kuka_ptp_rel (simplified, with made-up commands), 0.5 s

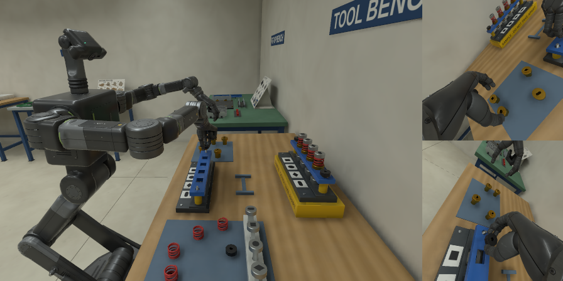R joints 91 11 -87 85 87 -55 1, 469 128 967, 1 1 -100, 28 96 1, 24, tips 16 28 124, 24 66 125, 7 67 125, -10 43 56, -22 42 51. L joints 87 84 -73 105 90 -64 4, 458 418 1021, 0 0 -100, -96 29 0, 66, tips 15 -6 124, 24 -87 126, 6 -88 126, -10 -40 66, -21 -39 60. Torso joints 281. Base. Camera 591 -853 1359, -9 93 -35, 100 8 -4

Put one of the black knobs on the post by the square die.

R: PTP_REL {A1 -0.78, A2 -3.96, A3 -0.13, A4 -3.52, A5 -0.80, A6 0.27, A7 -0.27}
R: GRIP(8.9)
L: PTP_REL {A1 0.03, A2 -0.04, A3 0.01, A4 0.07, A5 -0.07, A6 -0.05, A7 0.11}
L: GRIP(66.4)
